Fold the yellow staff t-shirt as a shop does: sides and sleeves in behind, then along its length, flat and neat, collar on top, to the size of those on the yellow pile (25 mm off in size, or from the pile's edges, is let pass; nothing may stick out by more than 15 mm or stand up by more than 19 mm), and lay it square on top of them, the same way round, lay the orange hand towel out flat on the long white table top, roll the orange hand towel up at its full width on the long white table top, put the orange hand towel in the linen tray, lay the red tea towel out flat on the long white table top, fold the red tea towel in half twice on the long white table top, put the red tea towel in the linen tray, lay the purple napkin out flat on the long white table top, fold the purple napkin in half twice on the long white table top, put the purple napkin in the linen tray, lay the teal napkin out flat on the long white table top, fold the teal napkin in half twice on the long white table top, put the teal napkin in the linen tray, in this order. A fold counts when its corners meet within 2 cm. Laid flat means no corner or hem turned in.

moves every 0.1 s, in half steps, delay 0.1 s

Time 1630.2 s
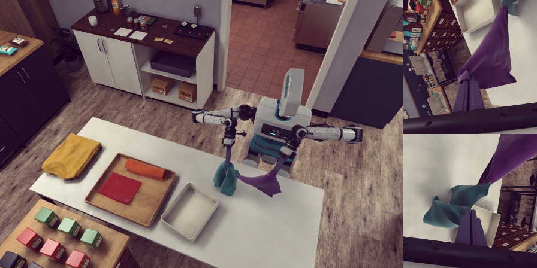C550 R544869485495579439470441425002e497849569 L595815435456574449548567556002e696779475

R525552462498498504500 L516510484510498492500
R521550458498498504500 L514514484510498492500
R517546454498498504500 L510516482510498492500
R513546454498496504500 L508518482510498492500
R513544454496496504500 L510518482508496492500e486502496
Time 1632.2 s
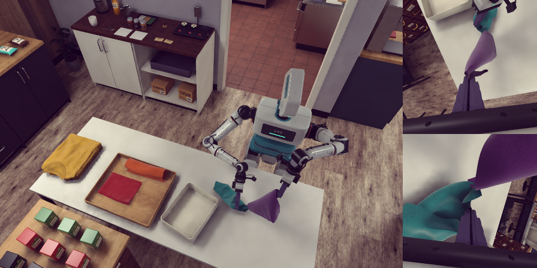C550 R556916435489573433484432428002e518877537 L603831417481595476557531576002e678789466

R495528454 L500514488506500494500
R497530454496500502500 L500512488506500494500
R495528458496500504500 L500512488504500496500
R498516474 L500508492502500498500
hold
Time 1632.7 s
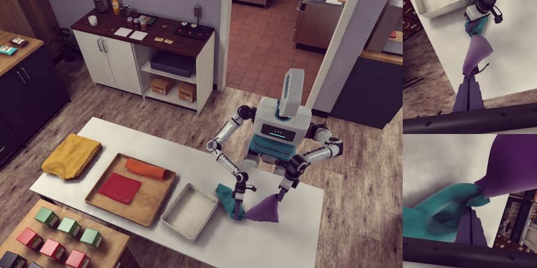C550 R555924422487572432486430429002e524879531 L603835414485597480559525577002e673792465

hold
R500500502
hold
hold
hold
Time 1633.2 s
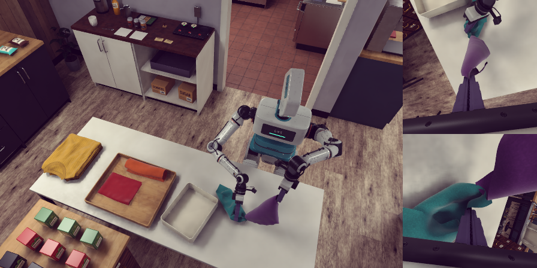C550 R555924422486572431486430430002e524879531 L603835413485597480559525577002e672792465

L500498498
hold
hold
hold
hold
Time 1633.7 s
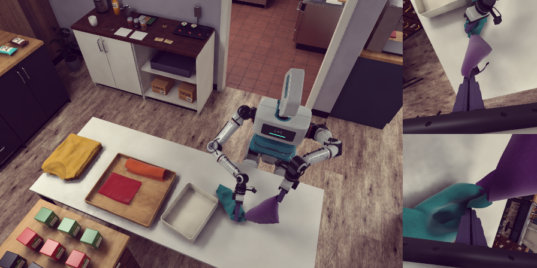C550 R555924422486572431486430430002e524879531 L603834413485597480558525577002e672792465

hold
hold
hold
hold
hold
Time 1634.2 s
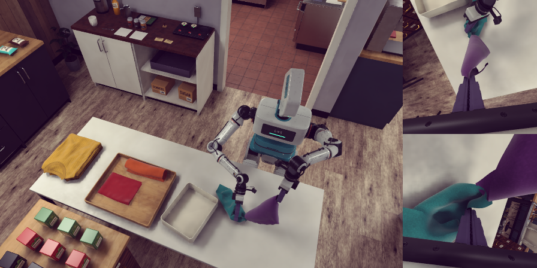C550 R555924422486572431486430430002e523879531 L603834413485597480559525577002e672792465

hold
hold
hold
hold
hold
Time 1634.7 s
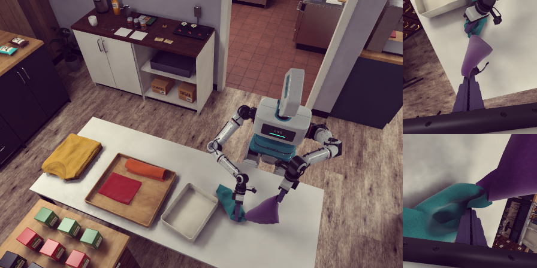C550 R555924422486572431486430430002e523879531 L603834413485597480559525577002e672792465

hold
hold
hold
hold
hold
